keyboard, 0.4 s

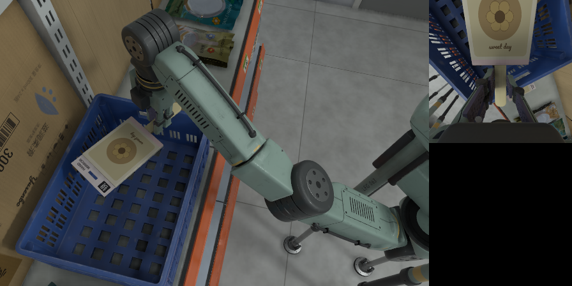R -107 603 400, -9 100 3, -74 -9 67, 23. Camera 1766, 3 87 49, 100 -4 0

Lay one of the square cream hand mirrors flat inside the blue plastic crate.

> a20 f23 s41 q14 l1 x9
